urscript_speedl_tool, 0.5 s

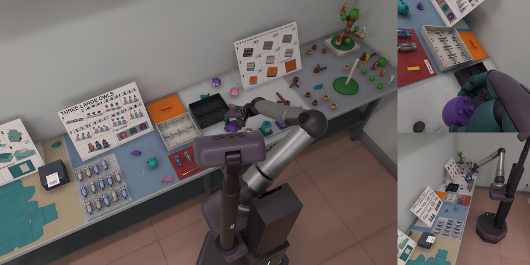R 114 1344 1004, 2 100 1, -84 1 54, 44, tips 15 16 124, 24 74 125, 6 76 125, -10 42 56, -22 41 51. Base. Camera 1526, -4 81 58, 100 5 0

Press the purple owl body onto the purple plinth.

speedl(in_tool([-0.205, -0.106, 0.024, 0.03, 0.00, 0.96]), a=5)
rq_move(178)
set_thumb([0.000, 0.000, 0.000])
set_index([0.000, 0.000, 0.000])
set_middle([0.000, 0.000, 0.000])
set_ring([0.000, 0.000, 0.000])
set_little([0.000, 0.000, 0.000])
set_base([0.000, 0.000, 0.000])
